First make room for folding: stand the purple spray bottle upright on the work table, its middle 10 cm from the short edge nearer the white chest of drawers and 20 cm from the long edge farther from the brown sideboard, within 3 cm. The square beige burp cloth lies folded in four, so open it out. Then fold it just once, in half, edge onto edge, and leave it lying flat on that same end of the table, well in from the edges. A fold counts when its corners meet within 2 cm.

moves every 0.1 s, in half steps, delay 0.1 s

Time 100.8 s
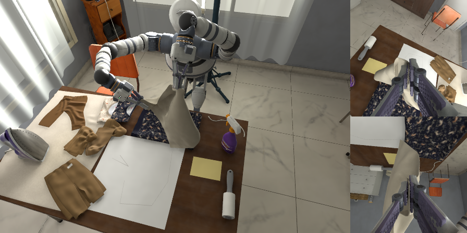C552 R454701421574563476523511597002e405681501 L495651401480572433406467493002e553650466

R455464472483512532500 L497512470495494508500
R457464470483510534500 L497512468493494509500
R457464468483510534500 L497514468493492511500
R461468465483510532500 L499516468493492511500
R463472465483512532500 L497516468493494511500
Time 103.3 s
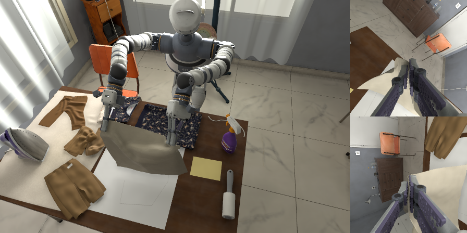C552 R421683378477554419515584552002e431665490 L489681359476555420421441483002e544672453

hold
hold
hold
hold
hold
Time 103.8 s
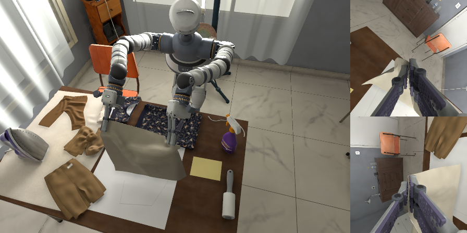C552 R422683378477554419515584552002e431665490 L489681359476555420421441483002e544672453

hold
hold
hold
hold
hold
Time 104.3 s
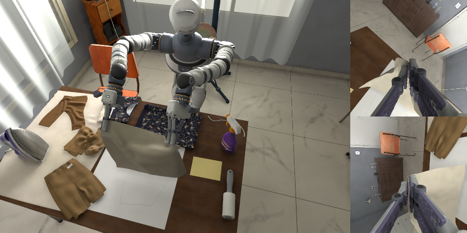C552 R422683378477555419515584552002e431665490 L489681359476555420421441483002e544672453

hold
hold
hold
hold
hold
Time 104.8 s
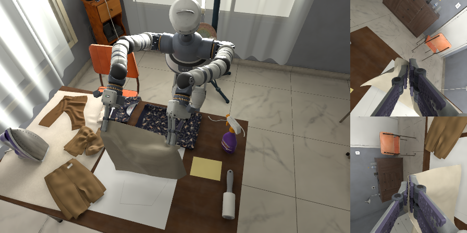C552 R422683378477555419515584552002e431665490 L489681359476555420421441483002e544672453

hold
hold
hold
hold
hold
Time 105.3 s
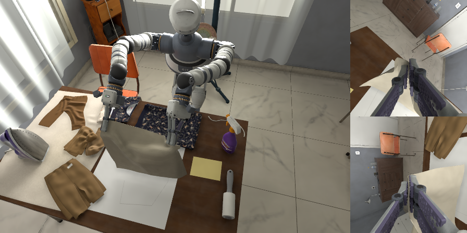C552 R422683378477555419515584552002e431665490 L489681359476555420421441483002e544672453

hold
hold
hold
hold
hold
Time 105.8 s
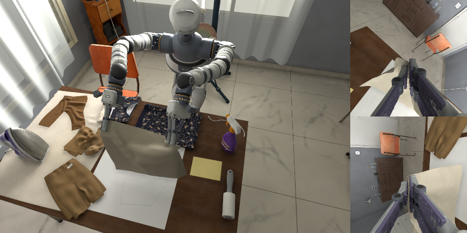C552 R422683378477555419515584552002e431665490 L489681359476555420421441483002e544672453

hold
hold
hold
hold
hold
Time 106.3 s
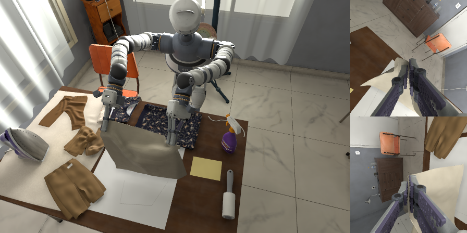C552 R422683378477555419515584552002e431665490 L489681359476555420421441483002e544672453

hold
hold
R500502504 L500502504
R502514526506500497500 L502514526506500499500e529502489
R504526550514500497500e457482536 L508528549512498497500
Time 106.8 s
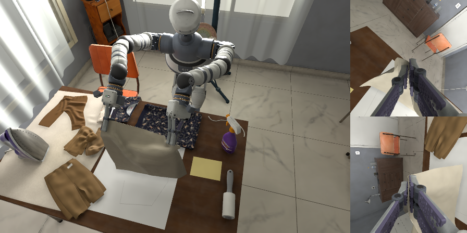C552 R422684378477555420515584553002e430665490 L489682360477555420421441483002e545672453

R506536568518500494500e451478542 L512538567518498496500
R507542578520500494500e452478548 L515546577522500494500
R509540584522500494500 L515540581522500494500
R509538586521500492500 L515538581524500494500
R511540581519500492500 L515540579525500492500
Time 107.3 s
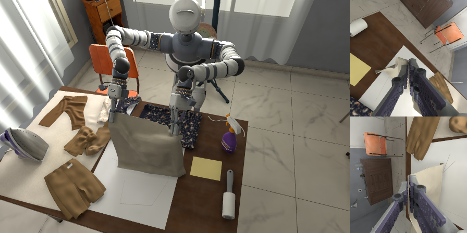C552 R424693398479567429518574564002e418658502 L492692379479567429419447474002e560671451

R515546579520500494500 L517544579525500492500
R519550577520500494500 L520550575524500494500e528506498
R520552575518500494500 L522552572524500494500e526512496
R520556573516500497500e468514525 L520556571525500492500e522514496
R520558571516500497500e462528519 L518558569525500492500e518514496
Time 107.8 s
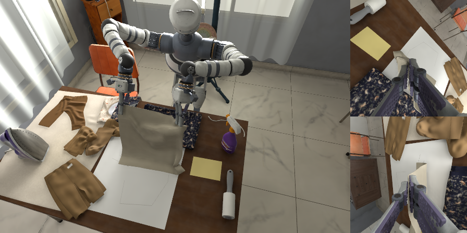C552 R428706418482577439521564574002e410655514 L497704399483581443416458465002e569672451

R518560567514500497500e461536515 L518558565523500492500e516514497
R520560565512500497500e467530517 L520560565523500492500e516516497
R518562565512500497500 L520562565525500492500e514520495
R517562563510500497500 L517562563525500492500
R517566561508500497500 L517566559525498492500
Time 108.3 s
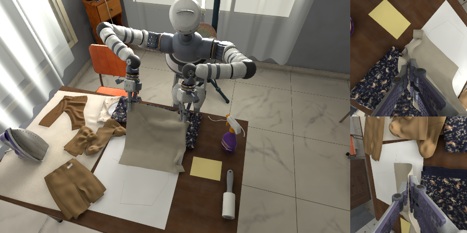C552 R433721436484583446523556580002e401662519 L502720417488591461414471458002e574676450

R517570561508500497500 L517570557525498492500
R517570557508500497500 L515570553528500494500
R517572555506500497500e486526497 L514574551527500492500e503538488
R514570549506500497500e487530493 L514576547525500492500e501542490
R512568545e491528489 L512576543522500494500e499540490
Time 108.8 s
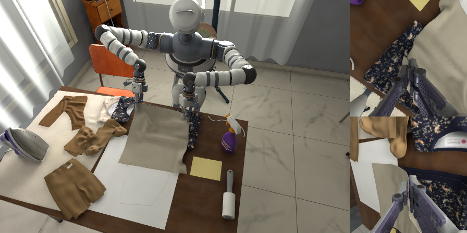C552 R438740452486585450524552582002e397667521 L506739431495598483413487452002e575683449

R511564537504500500500e493524487 L511572535520500494500
R509556531e497524484 L509564529518500496500
R506544522e495522488 L506550520514500497500
R505532516 L505538514510500497500
R503518510 L503522508
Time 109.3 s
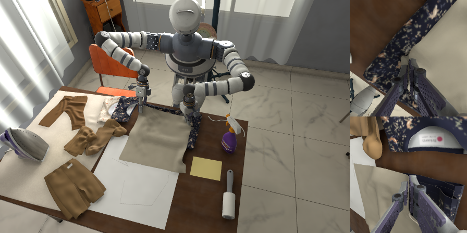C552 R440755460486586452524550583002e396674517 L508756439499600499413499451002e575692447

hold
hold
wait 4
R500500500500500500538 L500500500500500500540
L500500500500500500540
L500500500500500500540
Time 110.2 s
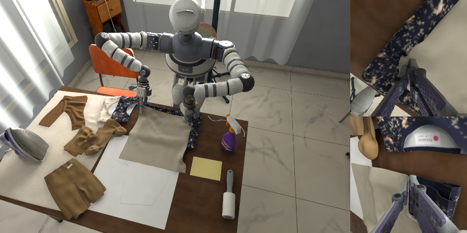C552 R440756461486586452524550583002e395675517 L508758440499600500413499451002e575694447

L500500500500500500540
L500500500500500500530
hold
hold
hold
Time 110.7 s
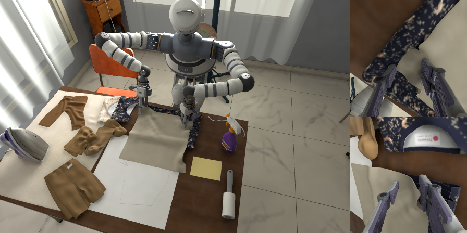C552 R440757461486586452524550583040e395675517 L508758440499600500413499451050e575694447

hold
hold
R496494502 L500496500
R485484507 L500484500
R475474512504502498500 L502472502
R477464510512504495500 L502468502500502498500
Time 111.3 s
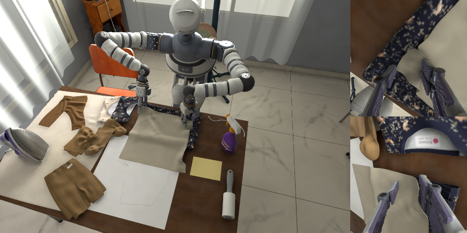C552 R439755461486586452524550583040e394675519 L508756440499600500413499451050e575693447

R486460505519508492500 L504468502
R498460500525510490500 L504466502
R508464499527512488500 L502466502502500500500
R514472497527514488500 L502466502
R520484494529516487500 L502472500e500490502
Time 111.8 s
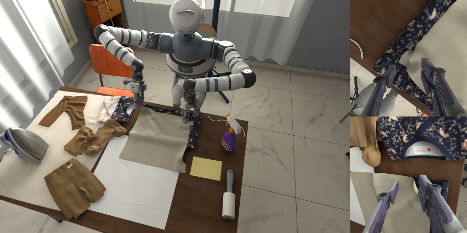C552 R436745463491594468533533588040e395668525 L509747440500600500412500452050e576688448

R524492494529516487500 L502484500
R526496496527516490500
R526498496527516490500
R524498496521530490500e521504464
R512500497512568495500e514498481
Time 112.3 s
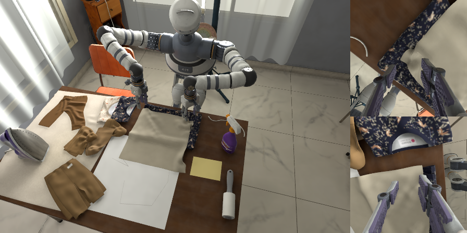C552 R442742462498600495549505587040e402665514 L509743440500600500412500452050e576686448

R502500500502598500500
R500498500500610500500
R500500500500610500500e514478503
R500500500500612502500
R500500500500612502500e516476503
